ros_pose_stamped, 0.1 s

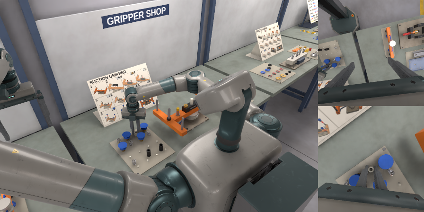R 653 4 22, 0 0 -100, -63 -78 0, 21. L 544 472 375, 0 0 -100, 0 100 0, 128. Base. Camera -194 397 887, 67 -44 -59, -56 -83 -2
right_pose: {position: {x: 0.6526, y: 0.0041, z: 0.0217}, orientation: {x: 0.942, y: -0.335, z: 0.001, w: 0.002}}
right_gripper: {position: 0.0207}
left_pose: {position: {x: 0.5440, y: 0.4719, z: 0.3755}, orientation: {x: -0.001, y: 1.000, z: -0.001, w: 0.000}}
left_gripper: {position: 0.1280}
base: {forward: 0.0000, left: 0.0000, turn_left: 0.000}

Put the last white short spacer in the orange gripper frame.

right_pose: {position: {x: 0.6525, y: 0.0050, z: 0.0390}, orientation: {x: 0.942, y: -0.335, z: 0.002, w: 0.001}}
right_gripper: {position: 0.0000}
left_pose: {position: {x: 0.5440, y: 0.4718, z: 0.3754}, orientation: {x: -0.001, y: 1.000, z: -0.001, w: 0.000}}
base: {forward: 0.0000, left: 0.0001, turn_left: 0.000}
